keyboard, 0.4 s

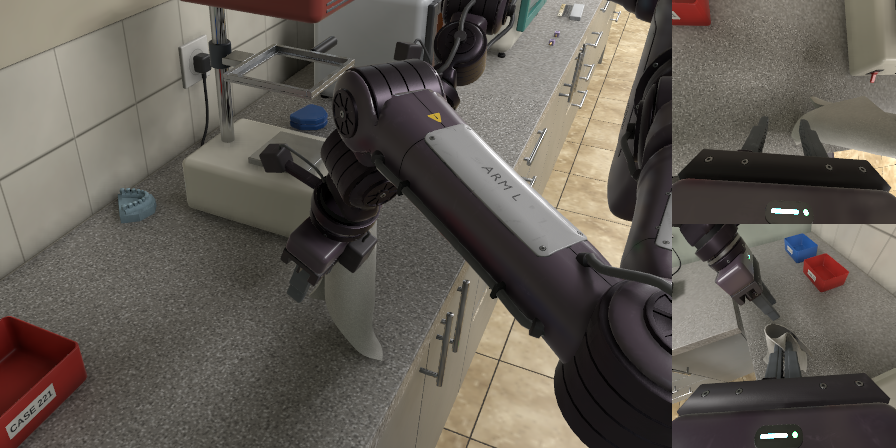R 56 434 715, -54 63 -56, -73 0 69, 2. L -20 490 599, -25 91 32, 57 -13 81, 44. Camera 647, 1 57 82, 100 -2 0

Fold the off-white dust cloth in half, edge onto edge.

R> a1 r21 w6 i4 q1 l3 x2 L> d7 s12 i8 e6 j7
